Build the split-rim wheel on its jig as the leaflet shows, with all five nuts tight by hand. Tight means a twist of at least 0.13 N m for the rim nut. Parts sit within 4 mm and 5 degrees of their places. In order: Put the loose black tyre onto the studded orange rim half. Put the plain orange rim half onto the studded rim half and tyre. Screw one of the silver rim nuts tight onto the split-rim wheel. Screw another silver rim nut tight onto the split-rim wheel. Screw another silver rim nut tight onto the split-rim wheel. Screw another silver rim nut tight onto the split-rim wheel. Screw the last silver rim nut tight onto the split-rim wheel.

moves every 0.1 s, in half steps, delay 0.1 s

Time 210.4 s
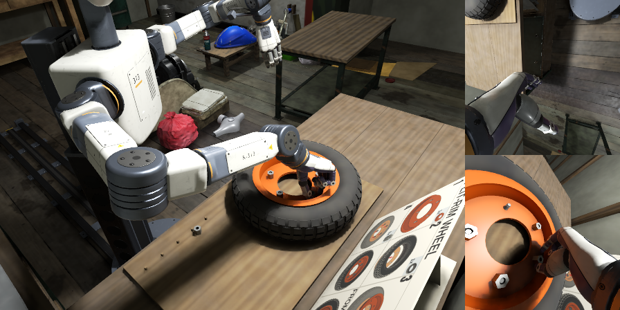C538 R543654403512597478582503557015t511523625i515565625m506543574r490540566l479539559e455589348 L525618560514568572483430570096t515512623i521395624m504394625r487393621l472396603e468593599

R487500457
R522502443
R545502469
R546504501
R515502543
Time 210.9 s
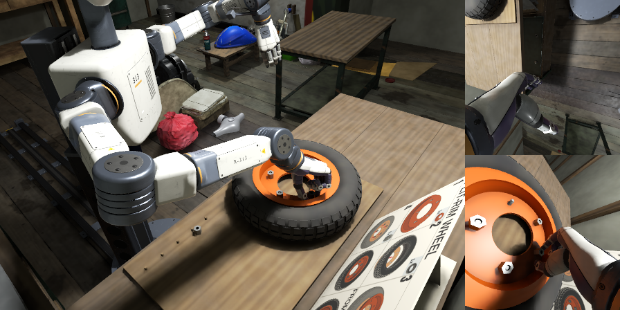C538 R543654399512597478582502557010t515529624i515565625m506543574r490540566l479539559e454590347 L525618560514568572483430570096t515512623i521395624m504394625r487393621l472396603e467593600

R478500555e513490511
R451498534t502502500
R452496499
R485498459
R524502445
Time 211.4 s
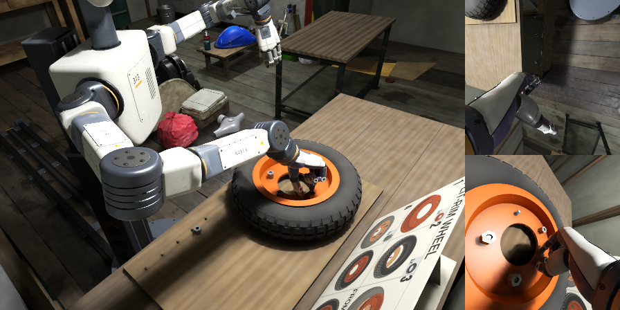C538 R538653404512597478582502557010t515529624i515564625m506543574r490540566l479539559e451589345 L525618560514568572483430570096t515512623i521395624m504394625r487393621l472396603e468593600

R547504471
R546504501
R515502543
R478498555
R453498533e487492491
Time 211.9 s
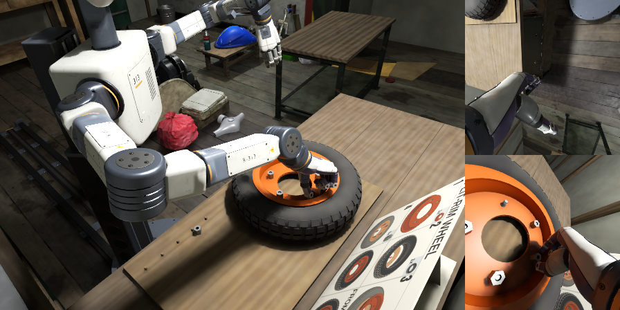C538 R544654402512597478582503557014t511525625i515565625m506543574r490540566l479539559e456589348 L525618560514568572483430570096t515512623i521395624m504394625r487393621l472396603e468593599

R456500499t505506499
R487500457
R522504443t500501500
R545502469
R544502501
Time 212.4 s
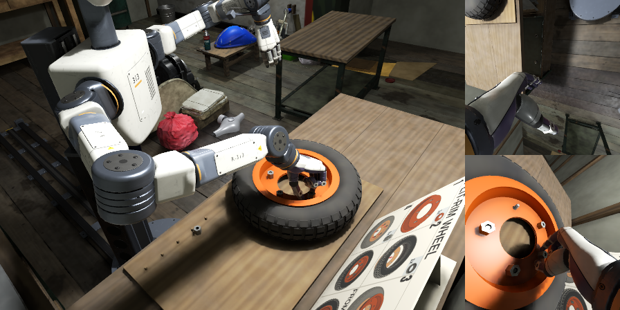C538 R540653401513597479582502557012t516530624i515569626m506543574r490540566l479539559e451589346 L524618560514568572483430570096t515512623i521395624m504394625r487393621l472396603e467593600

R515500543t500499500
R478498555
R453498533e487490491
R453498497t504505499e469494479
R485500459e469498479
